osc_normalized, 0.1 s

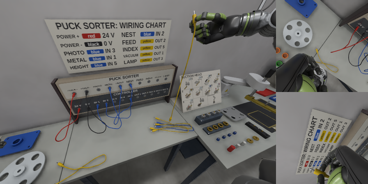R 457 -334 609, 28 94 19, 86 -15 -50, 1, tips 17 33 108, 19 53 110, 6 45 62, -10 44 56, -22 42 51. L 349 298 327, -4 -87 -49, -37 -44 82, 14, tips 17 -26 106, 17 -68 108, 7 -44 74, -10 -40 66, -21 -39 59. Base. Head -17 36. Camera 105 -26 609, 77 -24 -59, -29 -96 0

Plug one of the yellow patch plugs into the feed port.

[0.000, 0.000, 0.000, 0.000, 0.000, 0.000, 1.00, 0.000, 0.000, 0.000, 0.000, 0.000, 0.000, 0.000, 0.000, 0.000, 0.000, 0.000, 0.000, 0.000, 0.000, 0.000, 0.000, 0.000, 0.000, 0.000, 0.000, 0.000, 0.71, 0.000, 0.000, 0.000, 0.000, 0.000, 0.000, 0.000, 0.000, 0.000, 0.000, 0.000, 0.000, 0.000, 0.000, 0.000, 0.000, 0.000, 0.000, 0.000, 0.000]
